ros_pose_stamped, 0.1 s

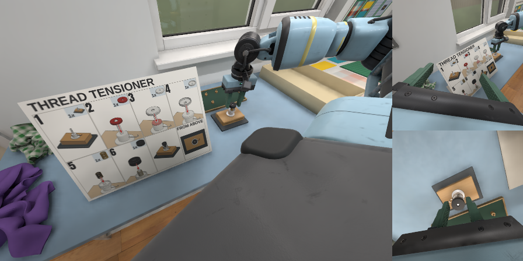R 424 -461 853, -1 0 -100, 52 86 -1, 39. L 422 147 1109, 58 -76 -28, -79 -47 -38, 110. Base. Head -42 50. Camera 203 -52 1201, 48 -43 -76, -67 -74 0
right_pose: {position: {x: 0.4239, y: -0.4607, z: 0.8531}, orientation: {x: -0.268, y: -0.964, z: 0.003, w: 0.005}}
right_gripper: {position: 0.0388}
left_pose: {position: {x: 0.4216, y: 0.1468, z: 1.1087}, orientation: {x: 0.630, y: -0.493, z: 0.582, w: 0.150}}
left_gripper: {position: 0.1100}
base: {forward: 0.0000, left: 0.0000, turn_left: 0.000}
head: {pan: -0.734, tilt: 0.871}

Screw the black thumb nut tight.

right_pose: {position: {x: 0.4238, y: -0.4609, z: 0.8532}, orientation: {x: -0.048, y: -0.999, z: -0.001, w: 0.006}}
right_gripper: {position: 0.0238}
head: {pan: -0.732, tilt: 0.872}
